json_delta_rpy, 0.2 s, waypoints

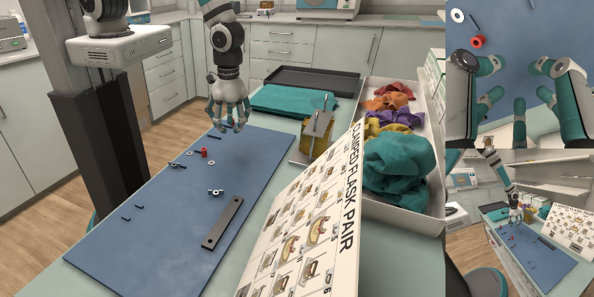R 498 -82 116, 0 0 -100, 100 1 0, 54, tips 0 -42 147, 29 -10 147, 19 26 147, -18 25 147, -29 -9 147. Base. Camera 739 -759 496, -31 78 -54, 94 35 -4

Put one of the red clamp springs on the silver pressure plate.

{"arm": {"position": {"x": -41.3, "y": -21.7, "z": -19.7}, "rotation": {"roll": -0.5, "pitch": 0.0, "yaw": 1.5}, "grip": 0.25, "thumb": {"thumb_x": 0.0, "thumb_y": 11.0, "thumb_z": 0.0}, "index": {"index_x": -6.0, "index_y": 2.0, "index_z": 0.0}, "middle": {"middle_x": -3.0, "middle_y": -4.0, "middle_z": 0.0}, "ring": {"ring_x": 4.0, "ring_y": -5.0, "ring_z": 0.0}, "little": {"little_x": 5.0, "little_y": 1.0, "little_z": 0.0}}}
